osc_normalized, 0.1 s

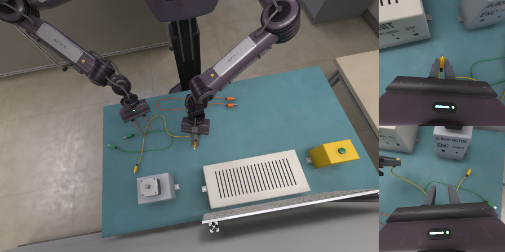R 467 -250 148, 60 15 -79, 26 -97 1, 30. L 548 -52 92, 47 -16 -87, -31 -95 1, 13. Base. Camera 787 -50 873, -38 -2 -92, 17 98 -9

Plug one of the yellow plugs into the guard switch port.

[0.000, -0.010, -0.003, 0.004, 0.000, 0.000, 0.45, 0.000, -0.009, -0.001, 0.000, 0.000, 0.000, 0.99, 0.000, -0.005, 0.000]
